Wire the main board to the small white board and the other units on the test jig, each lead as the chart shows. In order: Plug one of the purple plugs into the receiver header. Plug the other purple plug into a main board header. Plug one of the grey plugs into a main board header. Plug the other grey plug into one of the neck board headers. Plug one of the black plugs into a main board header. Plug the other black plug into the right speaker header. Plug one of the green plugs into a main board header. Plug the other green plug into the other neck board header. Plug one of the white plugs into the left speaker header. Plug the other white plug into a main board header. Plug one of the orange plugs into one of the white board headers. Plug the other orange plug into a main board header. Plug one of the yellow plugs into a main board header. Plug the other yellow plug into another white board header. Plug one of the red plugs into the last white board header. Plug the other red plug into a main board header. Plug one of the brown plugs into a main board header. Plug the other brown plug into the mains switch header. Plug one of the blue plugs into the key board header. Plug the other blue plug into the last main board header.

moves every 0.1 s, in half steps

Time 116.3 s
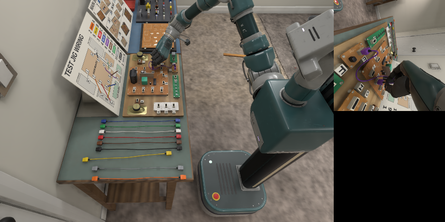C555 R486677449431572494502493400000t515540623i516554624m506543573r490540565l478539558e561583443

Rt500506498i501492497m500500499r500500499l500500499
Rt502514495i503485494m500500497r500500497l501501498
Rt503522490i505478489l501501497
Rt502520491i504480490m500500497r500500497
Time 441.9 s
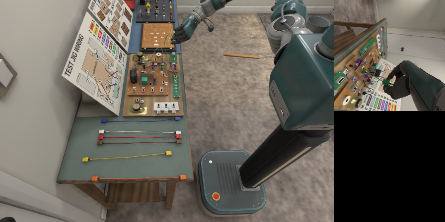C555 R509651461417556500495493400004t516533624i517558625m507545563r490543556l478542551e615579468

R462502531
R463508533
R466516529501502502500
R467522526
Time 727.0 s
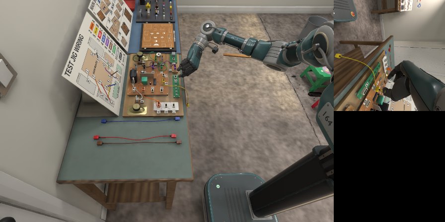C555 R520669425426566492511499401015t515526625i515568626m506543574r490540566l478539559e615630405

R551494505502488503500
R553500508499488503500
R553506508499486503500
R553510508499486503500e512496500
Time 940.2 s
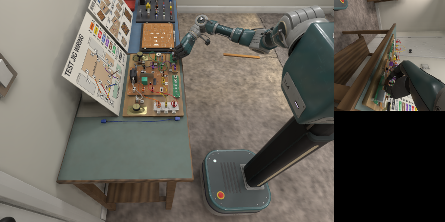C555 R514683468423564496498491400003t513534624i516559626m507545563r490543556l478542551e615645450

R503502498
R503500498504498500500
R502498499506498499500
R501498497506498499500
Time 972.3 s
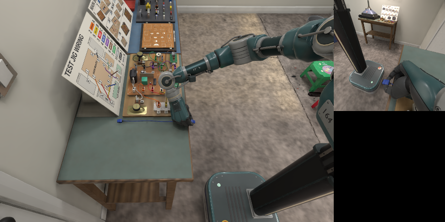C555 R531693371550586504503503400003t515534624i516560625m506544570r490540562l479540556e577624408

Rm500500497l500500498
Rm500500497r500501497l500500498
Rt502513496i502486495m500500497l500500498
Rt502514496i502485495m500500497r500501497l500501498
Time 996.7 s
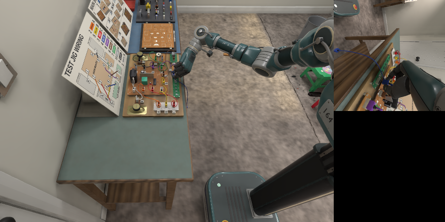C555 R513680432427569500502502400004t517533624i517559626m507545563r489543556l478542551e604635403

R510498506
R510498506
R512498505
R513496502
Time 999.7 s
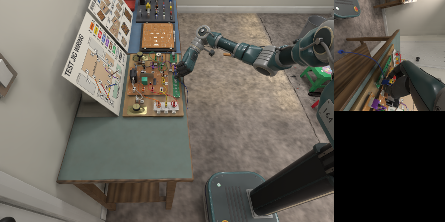C555 R516681434428569500502502400004t517533625i517559626m507545563r489543556l478542551e605634404

R502502499
R502502496
hold
hold
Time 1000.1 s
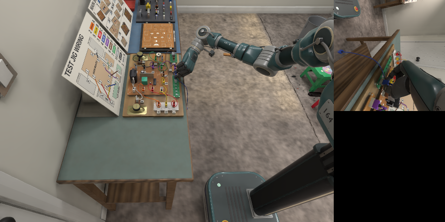C555 R516681434428569500502502400004t516533624i517559626m507545563r489543556l478542551e605634404

R502502499
R501502497
R501502497
hold
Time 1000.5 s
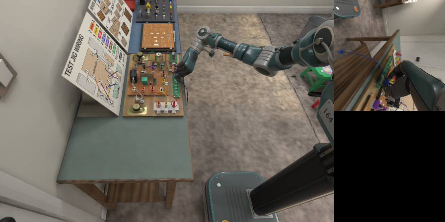C555 R516681434428569500502502400004t516534624i517559626m507545563r489543556l478542551e605634404

R501498497
hold
hold
hold
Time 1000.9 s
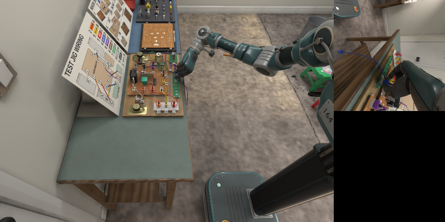C555 R516681434428569500502502400004t516533624i517559626m507545563r489543556l478542551e605634404

hold
hold
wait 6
Rt504517495i501484494
Rt504518494
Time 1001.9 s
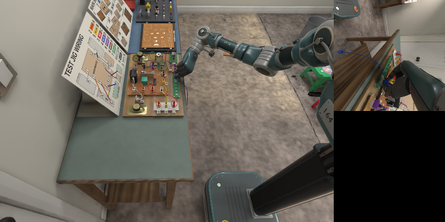C555 R516681434428569500502502400004t516533625i516559625m507545563r489543556l478542551e605634404

hold
Ri503484494
hold
hold
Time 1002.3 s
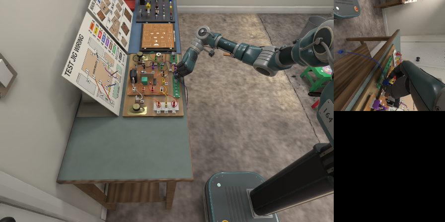C555 R516681434428569500502502400004t517533625i516559625m507545563r489543556l478542551e605634404

R503500498498500501500
R503502498496502500500
hold
R502502499497502499500
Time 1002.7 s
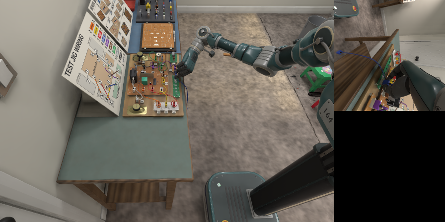C555 R516681434428569499501500400003t516533625i516559625m507545563r489543556l478542551e605635404

R502504499496502500500
R502504499496502500500
R502504499496502500500
R502506499497504499500
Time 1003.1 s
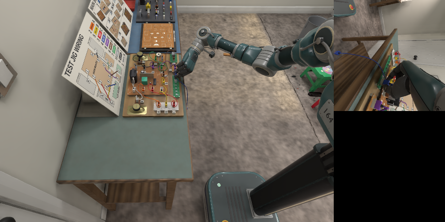C555 R516682434427569498500497400003t516534625i516559625m507545563r489543556l478542551e604635404

R502506499497502499500
R502506499497502499500
R502508499
hold
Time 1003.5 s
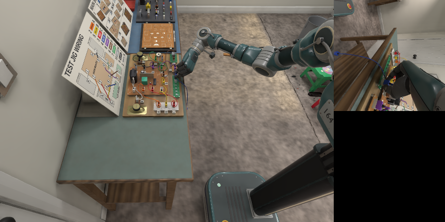C555 R516682434427569498499495400003t515534624i516559625m507545563r489543556l478542551e604635403

R502508499499500498500
R502508499
R501510497497502499500
hold
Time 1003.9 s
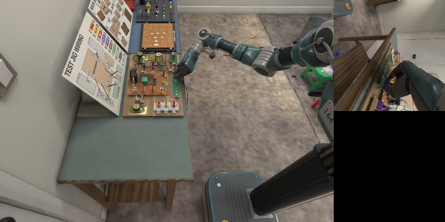C555 R516683434427569497498494400003t514534624i516559625m507545563r489543556l478542551e604635403

R502510499
R502512499499502498500
hold
R503510498499500498500
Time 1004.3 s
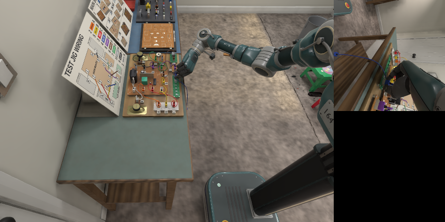C555 R516683434427569497497493400003t514534624i516560626m507545563r489543556l478542551e603635403

Rt503518494
hold
hold
hold
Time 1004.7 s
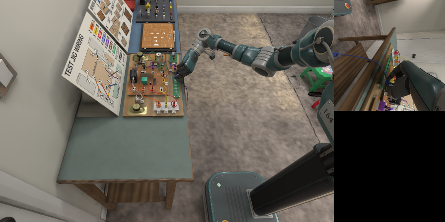C555 R516683434427569497498493400003t513535624i516560626m507545563r489543556l478542551e603635403

hold
R501504497503500498500
R501502497503498498500
R501500497504498500500
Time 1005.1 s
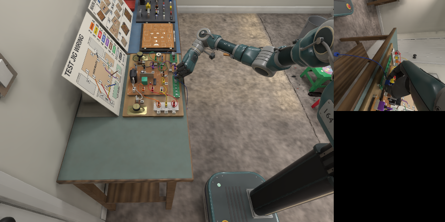C555 R516683434428569497499494400003t513535624i516560626m507545563r489543556l478542551e604635403

R500500496506498499500
R500498496506496499500
R499496498504496500500
R499496498504498500500
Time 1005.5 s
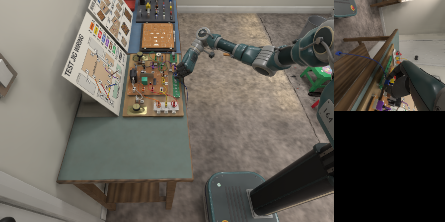C555 R516683434428569498501498400003t514535624i516560626m507545563r489543556l478542551e604634404

R501496497505498501500
R501496497
hold
hold
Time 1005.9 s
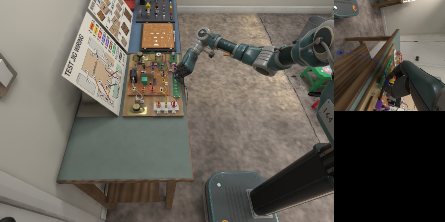C555 R516683434428569499501500400003t515535624i516560626m507545563r489543556l478542551e605634404

hold
hold
R501498497502500499500
hold
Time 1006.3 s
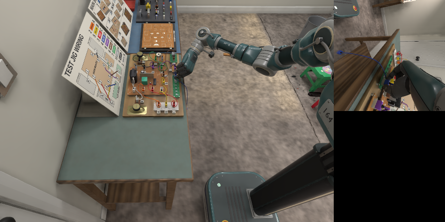C555 R516683434428570499502501400003t515535624i516560626m507545563r489543556l478542551e605634404

hold
Rt501516495i502484494m500500501r500500501
Rt501507497i501492497m500500502r500499504l500500502
Rt500498499i499501499m500500506r501498508l501497505
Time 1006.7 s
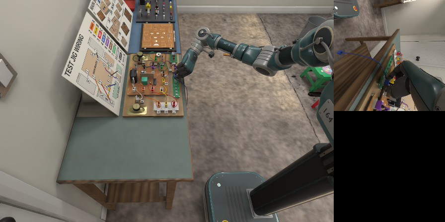C555 R516683434428570499502501400004t515534624i516560625m507545564r490542558l478542552e605634404

Rt500495500i499504500m500499506r500499506l501497507
Rt500495500i499504500
Ri499504500m500500502r500500502l500500504
Rt500499500i500501500m500500502r500500502l500500502
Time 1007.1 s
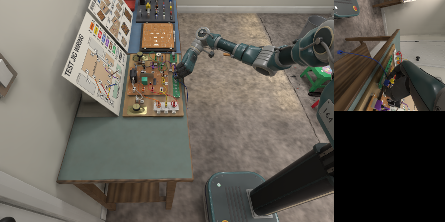C555 R516683434428570499502501400011t515529624i515565625m507544570r490541564l479539559e605634404

Rm500500502
R502498499m499500502r500499501
Rm499500502r500499501
Rm500500502
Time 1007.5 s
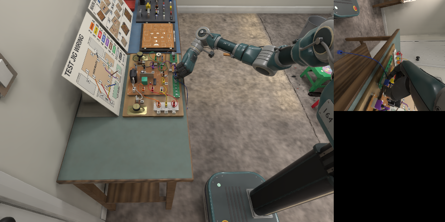C555 R516683434428570499501501400010t515529624i515565625m506544572r490540566l479539560e605634404

Rm500500502
hold
hold
hold
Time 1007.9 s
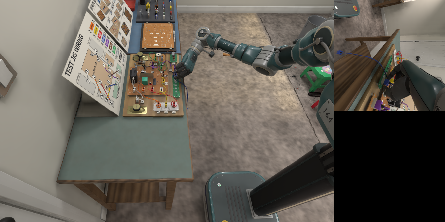C555 R516683434428570499501501400010t515529624i515564625m506544574r490540566l479539560e605634404

hold
R503498498
R505494497
R505488497
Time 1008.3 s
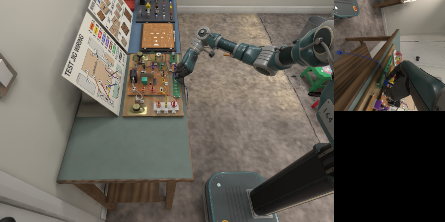C555 R516682434428570499501501400010t515529624i515565625m506544574r490540566l479539560e605634404

R507488496
R508488498
R506488499
R506488499
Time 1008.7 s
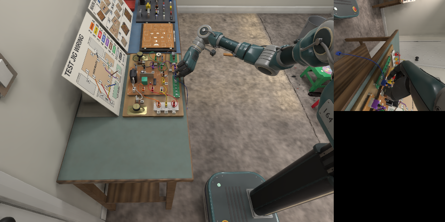C555 R517680434428570499501501400010t515529624i515565625m506544574r490540566l479539560e607634404

R506488499
R508488498500498500500
R511490498
R511492498
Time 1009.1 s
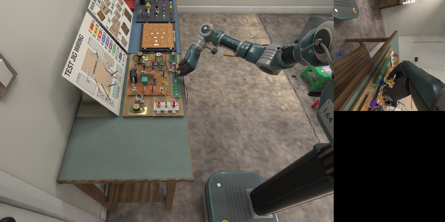C555 R519678434428570499502501400010t515529624i515565625m506544574r490540566l479539560e608634405

R510492497
R510492497499498503500
R510492497
R511492498t500499500i500501500
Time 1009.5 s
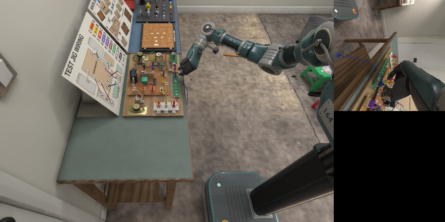C555 R520676434427569498503500400010t515529624i515565625m506544574r490540566l479539560e610633404

R511492498500498500500
R512494497
R512494497500498500500
R512494497500498500500e499502498
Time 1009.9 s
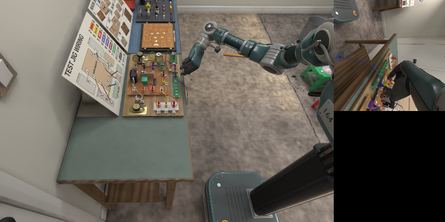C555 R523675434428569497505500400012t515528624i515565625m506544574r490540566l479539560e612633405

R511494498501498502500
R510494497501498502500
R511494498500496500500
R513496499
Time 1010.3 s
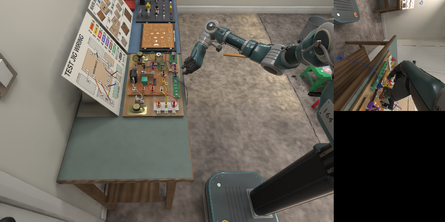C555 R525674434427568495507500400012t515528624i515565625m506544574r490540566l479539560e613633404

R513498499500498500500
R512498497499498503500
R512498497499496503500
R512498497
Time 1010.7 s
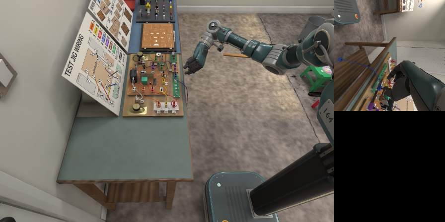C555 R528674434427568493509500400012t515528624i515565625m506544574r490540566l479539560e614633404

R512498497500498500500
R512498497500496500500
R512498497
R512498500500496500500
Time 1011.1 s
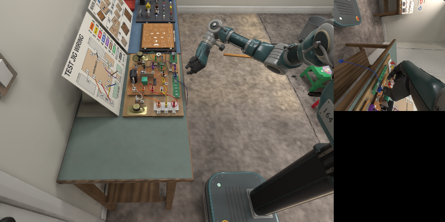C555 R530674433427568492511500401012t515528624i515565625m506544574r490540566l479539560e616633404

R511498498501496502500
R511498498501496502500
R512498497500496500500
R513498499500496500500
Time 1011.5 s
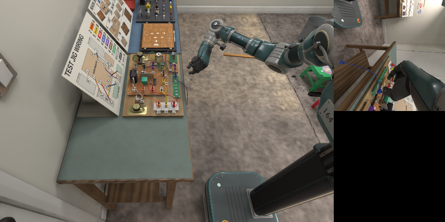C555 R532673434427567490514500401012t515528624i515565625m506544574r490540566l479539560e617632405

R513498499500496500500t500499500i499501500
R513500499498496501500
R512500497498496501500i500501500
R512502497500494500500
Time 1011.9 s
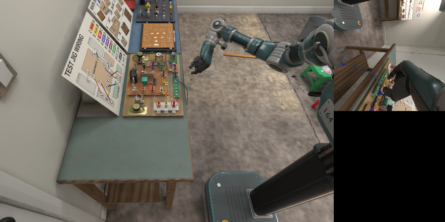C555 R535674434427567487517499402013t515527624i515566625m506544574r490540566l479539560e618631405

R510500497501494502500
R510500497501494502500
R512502497500494500500
R512502497500494500500
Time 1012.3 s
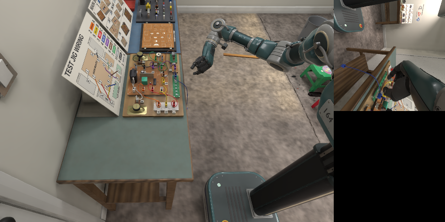C555 R537674433427566483522500402013t515527624i515566625m506544574r490540566l479539560e618631406

R512502497500494500500
R512502497500494500500
R511502498500494500500
R511502498500494500500
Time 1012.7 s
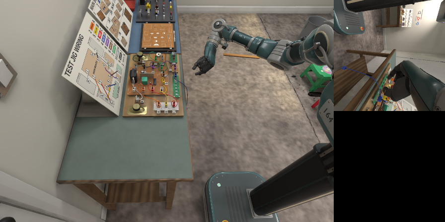C555 R540675433428566480526500404013t515527624i515566625m506544574r490540566l479539560e619630407

R511502498500494500500e502488511
R511504496500494500500
R511504496501494502500
R511502498501494502500e500488512
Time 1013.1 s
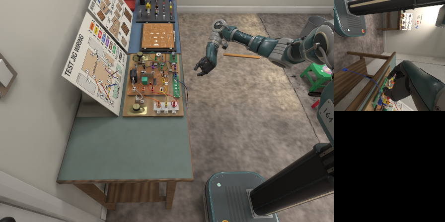C555 R542676433428565477531500405013t515527624i515566625m506544574r490540566l479539560e620628408

R511502498500492500500
R512504497500492500500
R511504496500494500500
R511502496500494500500e497490511
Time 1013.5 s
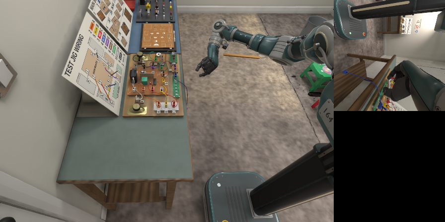C555 R545677433429565473536500407013t515527624i515566625m506544574r490540566l479539560e620627410

R510502497500492500500
R510504497500492500500e498488513
R511504496500494500500
hold
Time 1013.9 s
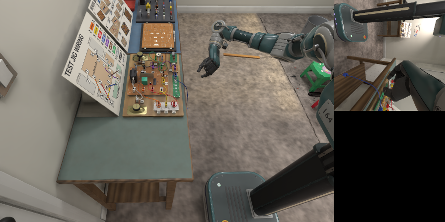C555 R547678432431565469540500408013t515527624i515566625m506544574r490540566l479539560e621625412

hold
hold
hold
R501504497
R501514497e493510504
